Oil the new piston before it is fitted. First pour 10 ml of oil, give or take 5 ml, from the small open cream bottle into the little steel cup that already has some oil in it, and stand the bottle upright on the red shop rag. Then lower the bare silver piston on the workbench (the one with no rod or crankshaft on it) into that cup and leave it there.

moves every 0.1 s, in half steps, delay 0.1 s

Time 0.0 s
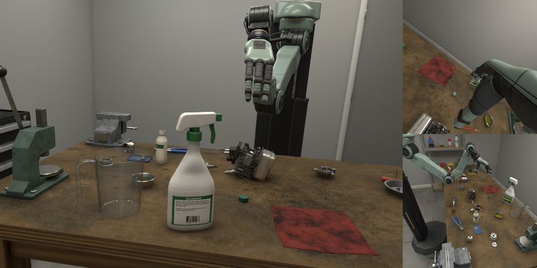C513 R543519476500600500484500401115t519487648i527625649m505626650r484626645e567532550

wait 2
Ri501500500m501500500r500488501
Ri502500500m502500500r500451492
Ri503500500m502500500r502430465
Rm502500500r503440438
Rr504472444
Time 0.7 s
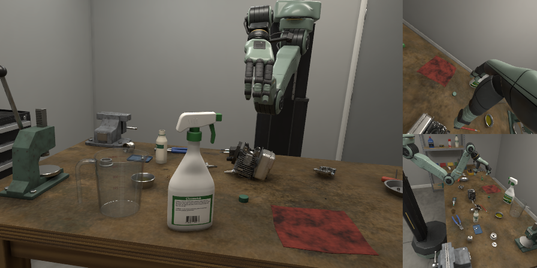C513 R543519476500600500484500401115t519487648i529625649m507626650r483577636e567532550

hold
hold
Rt500501500i500499500m500499500
R499500503
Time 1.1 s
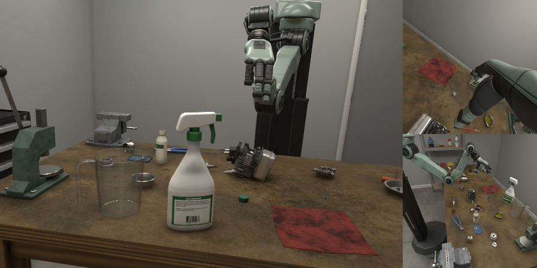C513 R543519476500600500484500401115t519487647i530625649m508626650r487549580e567532550

R496500506497502499500i500499501m500498500
R491500515497506497500t500501501
R489502524494508496500t500502501i500499501m500498500
R485504532491510495500
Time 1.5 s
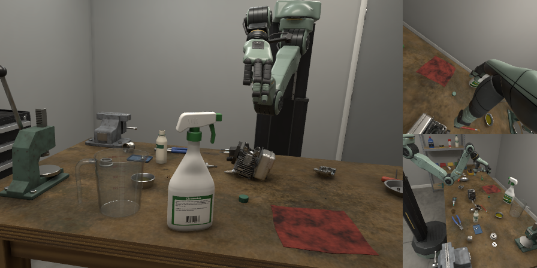C513 R542519478501600498481498402115t519488648i530624650m508624650r487549580e566534553

R482504536491512495500t500502501i500498500
R480506541491514493500t500503500i500498500m500498500r500500499
R477510544490516491500t500507501i500497500m500496500r500500497
R471514549487516490500t500501500i501502499m500498500r499500500
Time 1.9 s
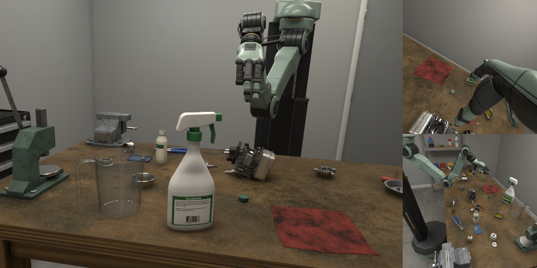C513 R538521486505599489472491405108t520492649i530617652m508622650r487549579e564541561

R464514554485518491500t500503501i501505499m500498501
R462518559485520489500t500498500i501506498m500499500r500500502
R463524561484522487500t499500500i500507498
R462524564484524487500t500499499i500501498
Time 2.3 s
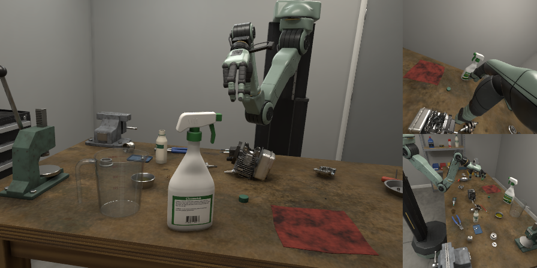C513 R530524498510597477457483411105t520494649i530617652m508619650r486549580e563550574

R457522568482524488500t500503501i500504499m500499500r500500499
R449526569482524488500t500500499i500504499r500500499
R445532571481526486500t500501500i500500499m500498500r500499500
R441536572481526486500r500500501
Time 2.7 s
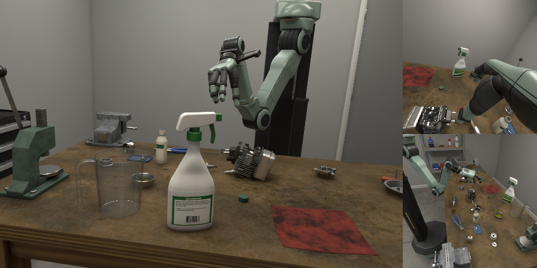C513 R522529510513592463442477422106t520495650i531621650m508618650r487549579e564557587

R441538572479526487500t500501500i500497500m500498500
R442538568479528487500i500501500m500499500
R442540563479528487500t500506501i500498501m500497500r500500498
R445544555479528487500t500500499i500499500m500499500r500500499
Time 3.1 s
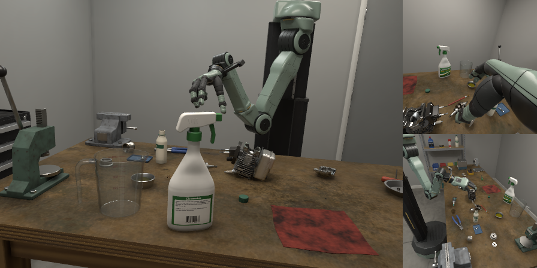C513 R509536525513583446425473440103t520496649i530619650m508617650r487548580e570564603

R448546552479530487500t500502500i500497500m500498500
R451544549479530487500t500500499r500500501
R454542545479528487500t500502500i500497500m500498500
R453540539481528486500i500497500
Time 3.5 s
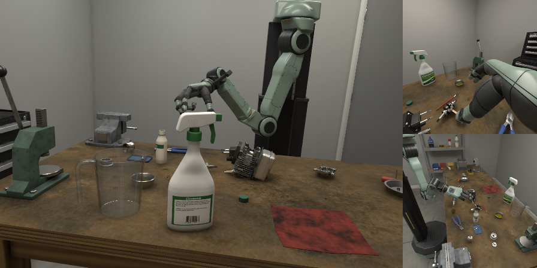C513 R495546538508570429410475465097t520499649i530616650m508614650r487548580e582570614

R456540534481528486500t500504501i501500500m500498500
R457540527482526488500t500510501i500498500m500495500r500500497
R461538521482524488500t500501500i500499500m500498500r500500499
R465536515483524490500i500497499r500500501
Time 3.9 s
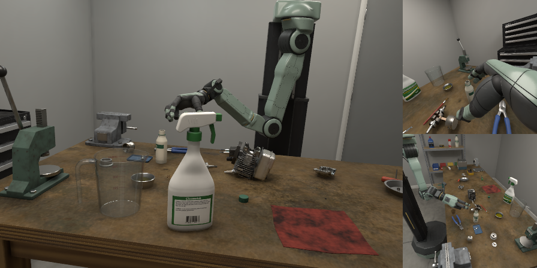C513 R486554544501560420403480484091t520503649i531614650m508612650r487548579e587571616

R469536509483524490500t500498500i500501500m500498500r500500501
R471532503485522489500t500506500i500499500m500495500r500500499
R473528498485522491500t500501500i500498500m500498500r500500501
R479526496486520493500i500499500m500499500r500500501
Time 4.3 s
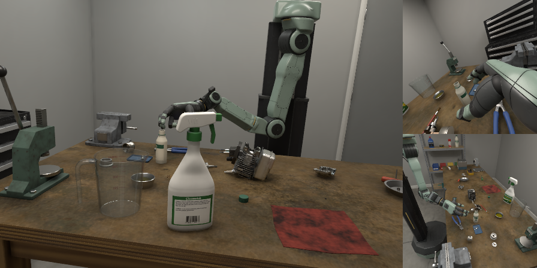C513 R478561546490548413401489505085t520506649i530612650m508607650r487548579e591572618

R484524494488518492500t500504500i500496500m500497500r500500498
R487518490491516493500t500500499i500499500m501500500r499500500
R491514489491512495500m500499500r500500501
R494510490491510495500t500506500i500496500m500497500r500500499
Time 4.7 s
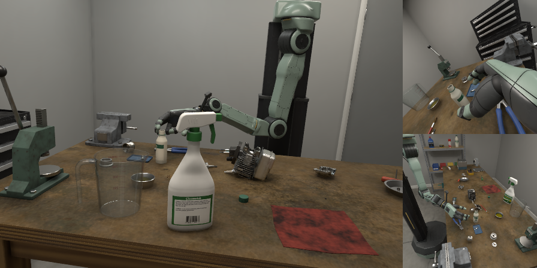C513 R474566545481541411402496519082t520507649i530609650m508606650r486548579e593572617

R495508493494508496500t500501500i500499500m500499500r501500500
R496506495497506497500i500501500
R498504494t500497500i500499500
R498500496499502498500m500501500r500500501
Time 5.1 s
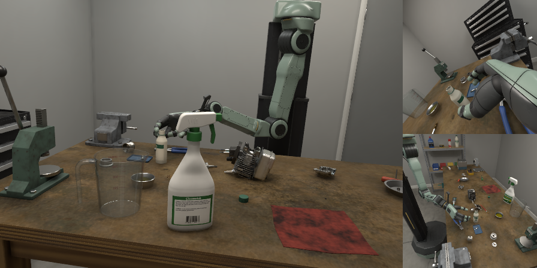C513 R473567543478538410403499524079t520508649i530608650m508605650r487548579e593572617

hold
hold
hold
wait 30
R499504498
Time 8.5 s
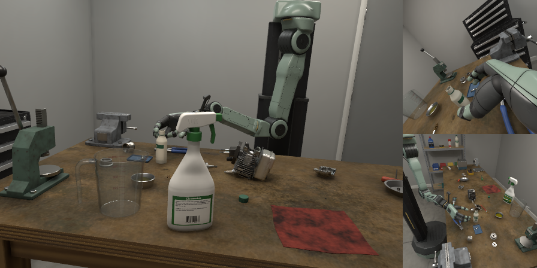C513 R472567543477538410403500525080t520507649i530606650m508606650r487548580e593572617

R497506493t500501500m500499500
R496508486t500502500
R496512480t500506500i500498500m500497500r500500498
R495516474t500502500m500498500r499500500
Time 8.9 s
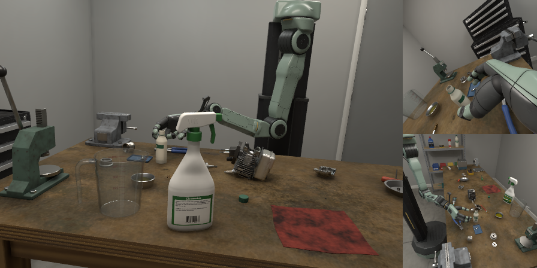C513 R472569540477538410403500525077t520509649i530605650m508604650r487548579e592572616

R494516470t500502500i500499500m500498500
R492516471t500507500i500496500m500496500r500500498
R490514472t500501500i500498500m500498500r500500501
R492510475t500501500i500499500r500500501
